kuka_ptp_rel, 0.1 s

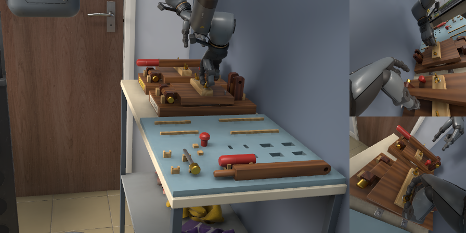R joints 77 50 -99 99 86 -33 -9, 550 -64 892, -4 -18 -98, 30 94 -18, 7, tips 17 30 107, 25 63 109, 6 44 75, -13 40 66. L joints 52 61 -53 76 120 -53 -60, 652 234 979, 8 -19 -98, -38 90 -21, 56, tips 17 3 124, 28 -95 125, 6 -44 75, -13 -41 66. Torso joints 742. Base. Camera -91 -1167 1246, 41 85 -34, 91 -41 6

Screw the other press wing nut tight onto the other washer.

R: PTP_REL {A1 -1.71, A2 0.91, A3 0.57, A4 1.86, A5 -9.96, A6 -1.80, A7 14.77}
R: GRIP(6.7)
L: PTP_REL {A1 -0.05, A2 0.09, A3 0.02, A4 0.13, A5 0.02, A6 0.04, A7 0.01}
L: GRIP(55.8)
